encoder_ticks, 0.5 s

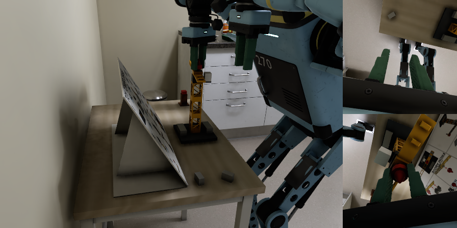R joints 150 18 -104 116 117 -75 150, 373 -25 256, 0 1 -100, 86 50 1, 25. L joints 133 51 -73 131 -63 105 84, 338 202 312, 0 1 -100, -3 -100 -1, 35. Torso joints 392. Base. Camera 668 781 456, -23 -89 -40, -97 25 1
3752,2257,869,3364,3374,1199,3754,25,3557,2625,1221,3544,1328,3244,3000,35,392,0,0,2048

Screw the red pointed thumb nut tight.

3759,2256,863,3365,3377,1205,3821,36,3557,2625,1221,3544,1328,3244,3000,35,392,0,0,2048
